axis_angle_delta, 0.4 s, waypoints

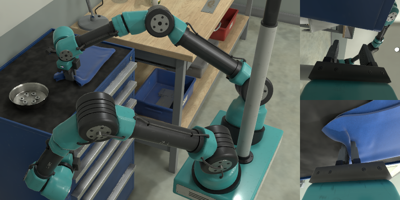R 728 59 140, 1 -11 -99, 12 -99 11, 10. L 504 370 85, 37 -93 1, 0 1 100, 56. Camera -277 1285 1201, 36 -71 -60, -88 -47 2

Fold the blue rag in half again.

right position: 0.4 -2.6 4.0; rotation: 0.98 0.18 0.10 8.8; gripper: 0.5
left position: 0.0 0.0 0.0; rotation: 0.91 0.40 0.14 0.3
